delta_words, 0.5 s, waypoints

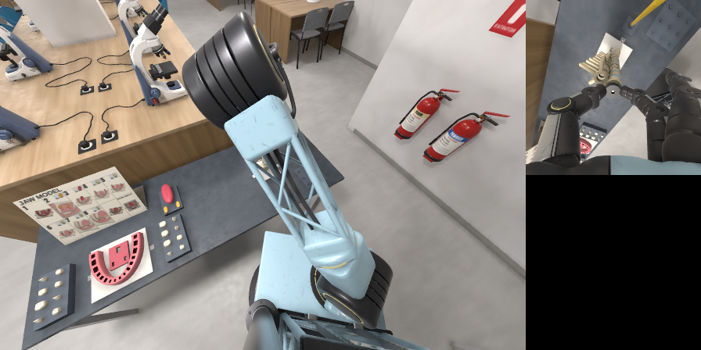R 23 604 676, -1 100 1, 82 1 -57, 20, tips 0 -24 175, 30 96 176, 0 20 177, -30 94 176. Camera 998, 0 84 54, 100 0 0

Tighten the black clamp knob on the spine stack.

R near 1 cw 37 close 15t500529487i500500500m500458476r500500500
